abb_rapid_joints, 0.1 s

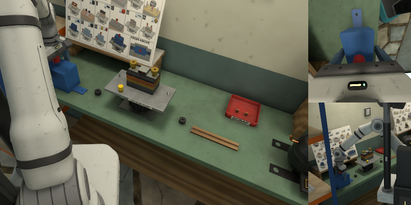R joints -104 31 99 0 50 -46, -72 530 77, 0 0 -100, -49 -87 0, 94. Torso joints 455. Base. Camera 206 -188 648, 11 68 -72, 99 -8 8
MoveAbsJ [-104.1,31.0,98.9,-0.2,50.3,-46.5], vmax, fine, tool0;
g_MoveTo 93.9;
Set_torso [455.0];
Set_base [0.0,0.0,0.0];

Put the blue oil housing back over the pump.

MoveAbsJ [-104.1,31.0,99.1,-0.2,49.9,-46.5], vmax, fine, tool0;
Set_base [0.1,0.1,0.0];
